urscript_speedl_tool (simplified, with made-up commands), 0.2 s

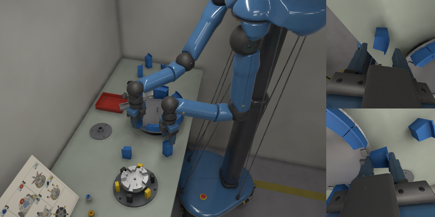R -114 1024 996, 0 100 0, -56 1 -83, 35. L 43 1036 906, 0 100 0, -55 0 83, 56. Base. Camera 1159, 1 68 73, 100 -2 0

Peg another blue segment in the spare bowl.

right: speedl(in_tool([0.001, -0.001, 0.102, 0.00, 0.00, 0.00]), a=5)
right: rq_move(253)
left: speedl(in_tool([0.000, 0.000, 0.000, 0.00, 0.00, 0.00]), a=5)
left: rq_move(102)
set_base([0.000, 0.000, 0.00])
